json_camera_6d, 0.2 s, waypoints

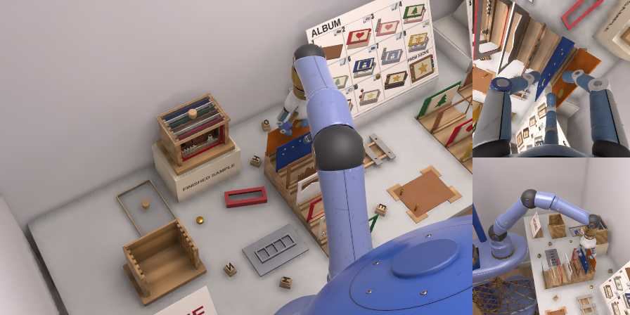R 163 -67 1559, 0 60 80, -52 -69 51, 41, tips 0 -29 147, 25 14 146, -25 14 146. Base. Camera 1424, 0 -60 -80
{"arm": {"position": [0.163, -0.067, 1.559], "rotation": [-0.857, 0.416, -0.305, -0.516, -0.687, 0.512], "gripper": 0.041, "thumb": [0.000, -0.029, 0.147], "index": [0.025, 0.014, 0.146], "middle": [-0.025, 0.014, 0.146]}, "base": [0.000, 0.000, 0.000]}

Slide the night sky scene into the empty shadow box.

{"arm": {"position": [0.165, -0.058, 1.570], "rotation": [-0.857, 0.416, -0.305, -0.516, -0.688, 0.510], "gripper": 0.042, "thumb": [0.000, -0.029, 0.147], "index": [0.025, 0.014, 0.147], "middle": [-0.025, 0.014, 0.147]}, "base": [0.000, 0.000, 0.000]}
